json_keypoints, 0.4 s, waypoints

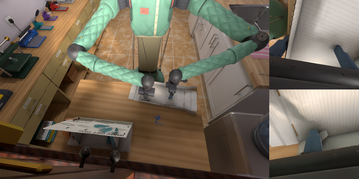R 696 14 25, 0 0 -100, 13 99 0, 0. L 618 195 16, -5 0 -100, 100 1 -5, 109. Base. Camera 1145 19 868, -52 -10 -85, -11 99 -5
{"right": {"points": [696.4, 14.6, 145.4, 695.2, 4.4, 25.5, 697.7, 24.3, 25.4]}, "left": {"points": [623.7, 194.8, 136.2, 682.2, 195.1, 13.2, 553.6, 194.3, 19.4]}, "base": [0.0, 0.0, 0.000]}

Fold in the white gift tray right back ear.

{"right": {"points": [714.4, 18.2, 144.8, 713.2, 7.8, 24.9, 715.8, 28.0, 24.8]}, "left": {"points": [628.4, 195.4, 124.0, 681.8, 195.5, -1.6, 552.4, 195.2, 10.6]}}
